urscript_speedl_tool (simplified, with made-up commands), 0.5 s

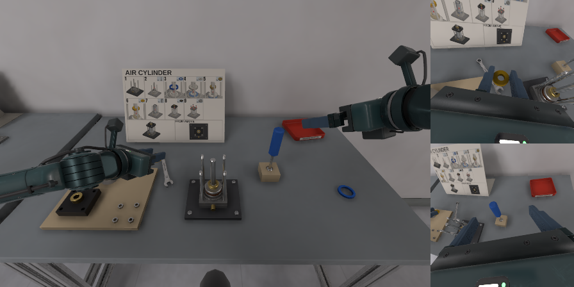R 257 216 368, -28 57 77, 94 0 34, 110. L -174 359 411, 34 50 80, 92 0 -39, 34. Base. Head 0 38. Camera 496, 0 62 79, 100 0 0

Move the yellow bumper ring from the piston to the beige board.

right: speedl(in_tool([0.000, 0.000, 0.000, 0.00, 0.00, 0.00]), a=5)
right: rq_move(0)
left: speedl(in_tool([-0.132, -0.104, 0.080, 0.29, -0.01, -0.15]), a=5)
left: rq_move(254)
set_base([0.000, 0.000, 0.000])
set_head([0.00, 0.00])
